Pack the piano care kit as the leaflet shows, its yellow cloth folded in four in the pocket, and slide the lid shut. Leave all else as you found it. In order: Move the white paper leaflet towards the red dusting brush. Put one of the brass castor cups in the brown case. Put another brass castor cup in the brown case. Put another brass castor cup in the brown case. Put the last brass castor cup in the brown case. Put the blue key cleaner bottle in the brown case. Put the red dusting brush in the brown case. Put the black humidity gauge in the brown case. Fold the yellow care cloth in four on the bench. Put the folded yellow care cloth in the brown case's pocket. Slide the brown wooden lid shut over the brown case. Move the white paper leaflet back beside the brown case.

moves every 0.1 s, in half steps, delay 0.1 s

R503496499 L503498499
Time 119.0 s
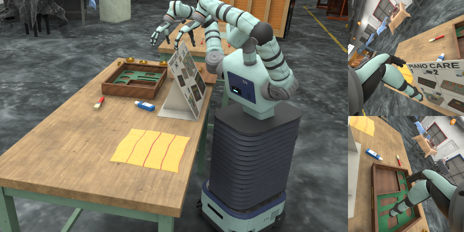C527 R488621700501600499418500443081t513490603i518589604m503589605e559602761 L517604620498600500582502557081t513510603i518411604m503410605e590576584

R504490500 L506492501
R508478502499500502500e504478502 L508476502499500502500e509478509
R508462502e508454506 L510460503e517456515
R509448505499500502500e504440506 L512448504e518446518
R507442504e498440504 L508444502e512450520
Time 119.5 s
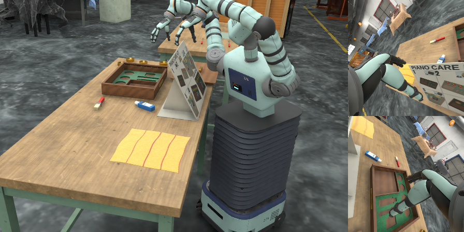C527 R489615701500600498418499443081t513490603i518589604m503589605e561598761 L518597621498600499582502557081t513510603i518411604m503410605e593571586

R503450499e496444504 L503450499e510454516
R499458497e493448505 L499458497e507456513
R499460497e494450508 L499460497e506458510
R504456497e495450506 L501458498e506458510
R504458500e495452506 L503458499e506458510
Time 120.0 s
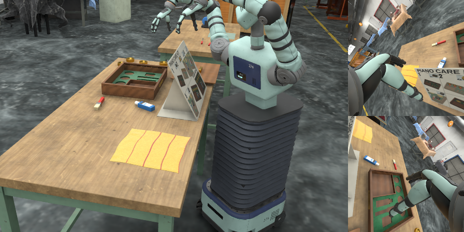C527 R489603701501600498417499444081t513490603i518589604m503589605e561582763 L518585621498600499582502557081t513510603i518411604m503410605e596558590

R503460499e493452505 L504460497e506458510
R501460498e491452504 L502460496e505460512
R500462496500500500500e489454504 L500464496e502462510
R500470496e491456504 L497472496e501464507
R499482497500500500500e494466504 L497484496e498474504
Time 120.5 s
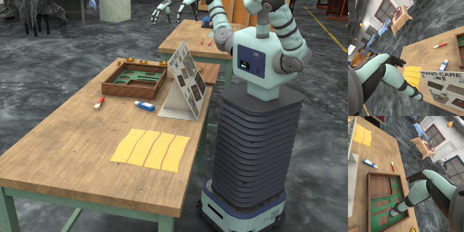C527 R489592701501600498418500443081t513490603i518589604m503589605e560569764 L518574621498600499582502557081t513510603i518411604m503410605e598546593

R501492498 L499496497e497490501
R501498498 L502500496501500498500
hold
L504494500
hold
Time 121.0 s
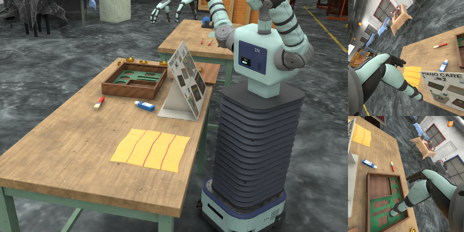C527 R488592700501600499418500443081t513490603i518589604m503589605e559564765 L517574620499600500582501557081t513510603i518411604m503410605e598543593

R508494497500502500500t500505501i500495501m500495500 L511494496
R510496489501504498500t500510501i500490501m500489500e488500496 L520496488499498502500
R513498479502508496500t500511501i500488501m500488500e479502496 L530500477
R513498471503512495500t500512500i500489500m500488500e472504493 L540502464502496501500
R515498465503516495500t500511500i500489500m500488500e467502490 L549504456502494501500
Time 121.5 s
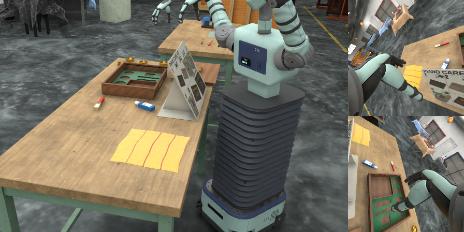C527 R489592697503600499415502447065t513500605i518577606m503578605e557564764 L521574617498600499581502558081t513510603i518411604m503410605e601541590

R517498462503520495500t500504500i500498500m500498500e468498484 L555504449500494500500
R520498461504520493500t501518498i500489499m500494499e473488478 L560504448498494499500
R521500459504520493500t500503500i500497500m500497500e474484471 L562506444499494497500
R519500458501520494500t501513498i500491499m500493499e478478469 L562504444501492498500
R520502456501520494500t500495500i500502500m500499500e488470462 L560504448501492498500
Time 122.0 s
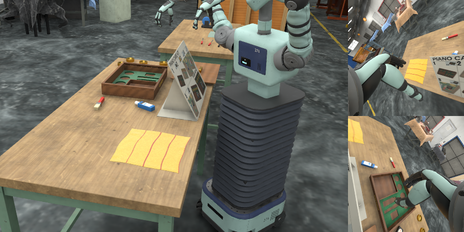C527 R493593686510600502407510465040t513515604i518566605m503568605e550562759 L536577603498600500578502563081t513510603i518411604m503410605e615540576

R520500456502520492500i500503500e493464456 L559504449500494500500
R517502457502520492500t499493501e495466453 L558504447500494500500
R516504459502518492500e495470453 L559504445499492497500
R517508462500518491500e493476456 L558504447499492497500e547526456
R514512463500520491500e489482459 L558504447500494500500
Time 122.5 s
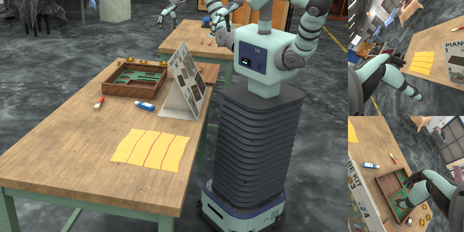C527 R497595675518598502403518483045t513510605i518568605m503568605e548553747 L552579588497600500573502568081t513510603i518411604m503410605e631543565

R513518462498518490500e485486459 L558508447500494500500
R513520462498518490500e483488458 L558508447501494498500e549534464
R512520463499518488500e481490457 L557506448499492497500e548536466
R512522463499518488500e478496460 L557508448498492499500
R509520464498518490500e471506465 L558508447500494500500
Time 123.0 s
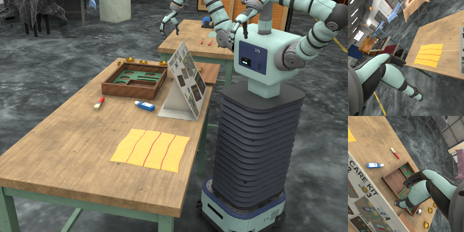C527 R500601664528596498404528501045t513510605i518568605m503568605e545548735 L568582573497600500569502573081t513510603i518411604m503410605e646552554

R510518467498518490500e463512470 L557506450500494500500e550542476
R509516469498516490500e462516474 L551504456499494497500e541538481
R507514472497514492500e466518478 L543502464499494497500
R505510480498512495500e472518484 L531502473
R505506489500506496500e480512490 L520500483
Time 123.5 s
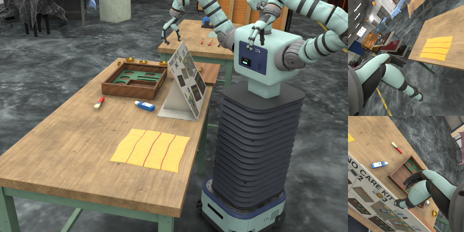C527 R502606654536593493408536515045t513510605i518568605m503568605e536551727 L581584561497600500565502576081t513510603i518411604m503410605e660563549

R504502497499502497500
L504498502500498500500
hold
hold
hold
R502496501
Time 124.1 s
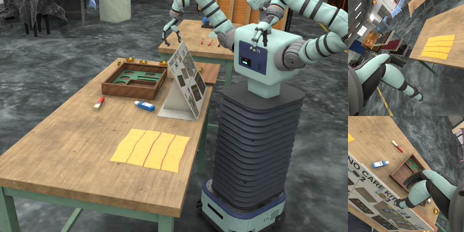C527 R502607653537593492409538517045t513510605i518568605m503568605e533553725 L583585559497600500564502577081t513510603i518411604m503410605e663565548

R504494502 L503494504
hold
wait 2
L502496501
R502500501
R504504502
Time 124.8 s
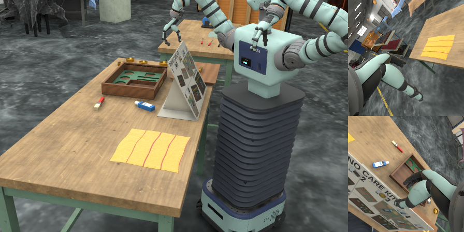C527 R503607653537593492409538517045t513510605i518568605m503568605e534553726 L583584559497600500564502577081t513510603i518411604m503410605e663565548

R506508501e490508502
R506508501e487512503
R506508501e491508500
R506508501e493506501
R505506498e491506500
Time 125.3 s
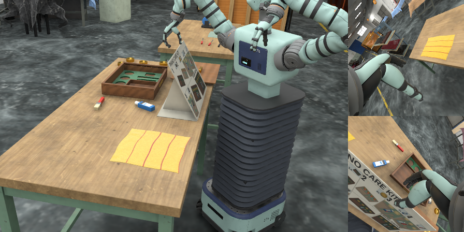C527 R504609653537593492409538517045t513510605i518568605m503568605e532554726 L583584559497600500564502577081t513510603i518411604m503410605e663565548

R505506498e492508498
R506508501e494506499
R506510501e493506501
R506508501e493506501
R506506501e494506499
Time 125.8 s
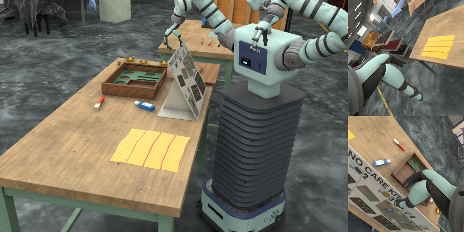C527 R505612652537593492409538517045t513510605i518568605m503568605e530556726 L583584559497600500564502577081t513510603i518411604m503410605e663565548

R506508501e494506499
R506508501e494506499
R506508501e494506499
R504506500e494506499
R504506500e494506499
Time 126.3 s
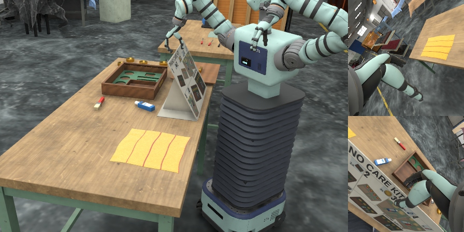C527 R506615652537593492409538517045t513510605i518568605m503568605e528558726 L583584559497600500564502577081t513510603i518411604m503410605e663565548

R506508501e493506501
R506508501e494506499
R504506500499500502500
R505506498
R507506499
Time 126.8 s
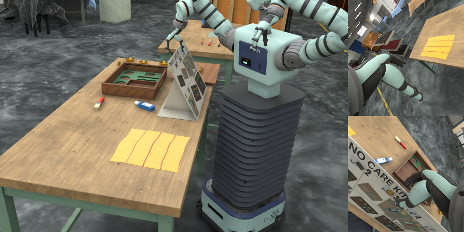C527 R507618652536593492409537517045t513510605i518568605m503568605e527559726 L583584559497600500564502577081t513510603i518411604m503410605e663565548

R507508499
R504508500
hold
R502498501
hold
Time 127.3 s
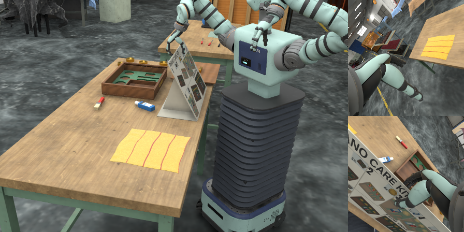C527 R508620651536593492409537517045t513510605i518568605m503568605e527559726 L583584559497600500564502577081t513510603i518411604m503410605e663565548

hold
Rt500505500i500497500m500497500
Rt500506500i500495500m500496500
Rt500506500i500495500m500496501
Rt500505500i500495500m500496501
Rt500504500i500495500m500495500
Rt500504500i500495500m500494500
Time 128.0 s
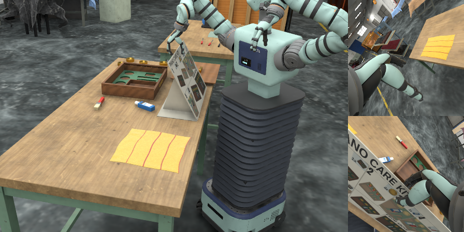C527 R508620651536593492409537517031t513518605i518561605m504561606e527559726 L583584559497600500564502577081t513510603i518411604m503410605e663565548

Rt500505500i500495500m500494500
Rt500505500i500495500m500495500
Rt500505500i500495500m500494500
Rt500505500i500495500m500494500
Rt500505500i500495500m500494500
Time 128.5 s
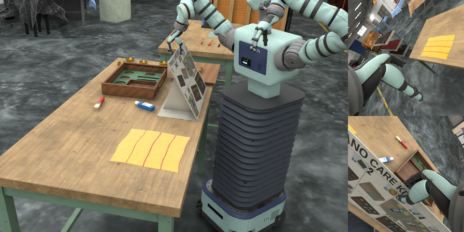C527 R508620651536593492409537517016t513525605i518553605m504552606e527559726 L583584559497600500564502577081t513510603i518411604m503410605e663565548

Rt500506500i500495500m500494500
Rt500506500i500494500m500494500
Rt500506500i500494500m500494500
Rt500506500i500494500m500495500
Rm500498499
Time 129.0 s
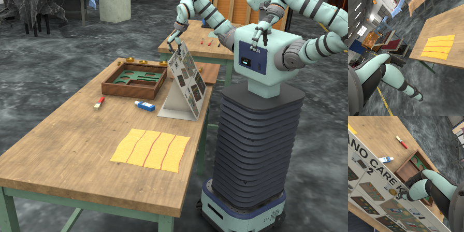C527 R508620651536593492409537517001t513532605i518546606m503545606e527559726 L583584559497600500564502577081t513510603i518411604m503410605e663565548

Rt501517493i499489495m500494496
Rt504531482i498481488m501489492
Rt506538473i498475483m501485490
Rt506537474i498476484m500485491
Rt505536476i497475485
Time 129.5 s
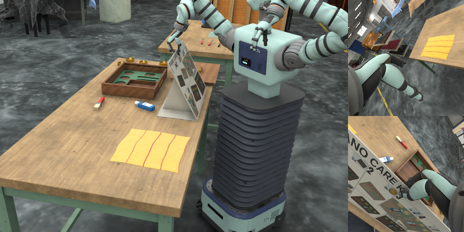C527 R508620651536593492409537517000t513535604i518544605m505544605e527559726 L583584559497600500564502577081t513510603i518411604m503410605e663565548

Rm500484491
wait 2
R504494502
R504492502
R504490502
R504490502
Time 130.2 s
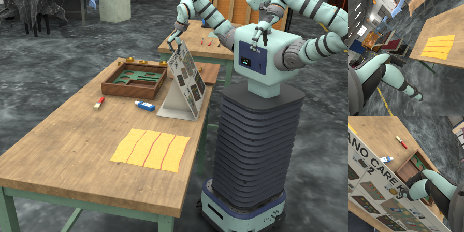C527 R508620651536593492409537517000t513535604i518544605m503544605e527559726 L583584559497600500564502577081t513510603i518411604m503410605e663565548

R504490502
R504490502
R502492501
R501494503
hold
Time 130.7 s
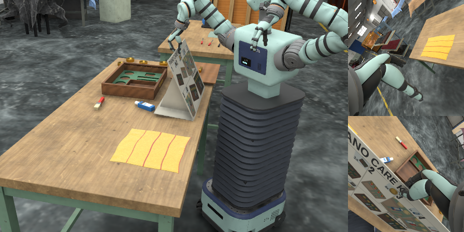C527 R509618651536593492409537517000t513535604i518544605m503544605e528558726 L583584559497600500564502577081t513510603i518411604m503410605e663565548

hold
hold
R506494501
R513492500499500502500
R519488498500500504500
R521486497500500504500
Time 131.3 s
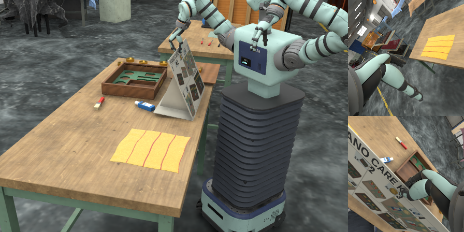C527 R510617651535593491408536517000t513535604i518544605m503544605e528558726 L583584559497600500564502577081t513510603i518411604m503410605e663565548

R526484497502500505500
R529484497502500505500
R529484497501500507500
R526484497501500507500
R523482498e504496493
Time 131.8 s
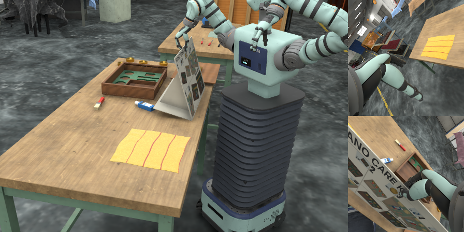C527 R517614650529595493406530517000t513535604i518544605m503544605e532554725 L583584559497600500564502577081t513510603i518411604m503410605e663565548

R519478498501500503500e498500495
R512474499500500504500e498500495
R509472500501500503500e499500497
R508470502e501498498
R506470501501500503500e503498499
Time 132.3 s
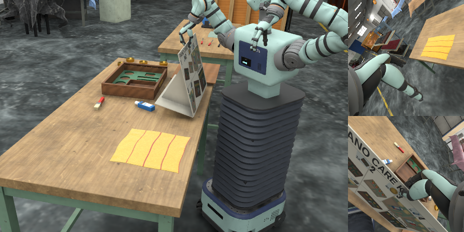C527 R520609649526596493405526518000t513535604i518544605m503544605e532553724 L583584559497600500564502577081t513510603i518411604m503410605e663565548

R504468502e503498499
R503468504e503498499
R501466503e503498499
R502468501499500502500e499500497
R502468501e496502496
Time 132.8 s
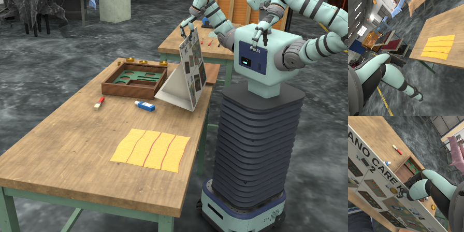C527 R521601649524597494405525518000t513535604i518544605m503544605e533553724 L583584559497600500564502577081t513510603i518411604m503410605e663565548

R502468501e496502496
R501468503502500501500e496502494
R503472504e498502495
R503478504499500502500e497502496
R503484504e496500498
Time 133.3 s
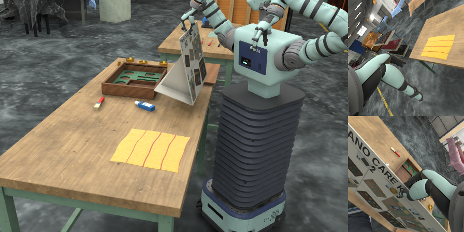C527 R521593649523597494405524518000t513535604i518544605m503544605e533553724 L583584559497600500564502577081t513510603i518411604m503410605e663565548

R501490503e497500496
hold
hold
hold
Rt506536476i497474484
